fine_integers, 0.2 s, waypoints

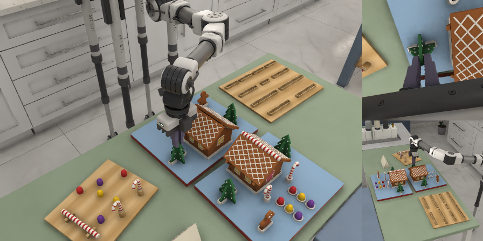R 767 -367 96, 1 0 -100, -3 100 0, 9. Base. Camera 1254 -779 781, -55 48 -68, 66 75 0
76717,-36656,9630,-427,31350,27,856,0,0,0

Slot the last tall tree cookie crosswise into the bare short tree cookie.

76717,-36651,9654,-427,31348,35,1981,-5,-16,-3
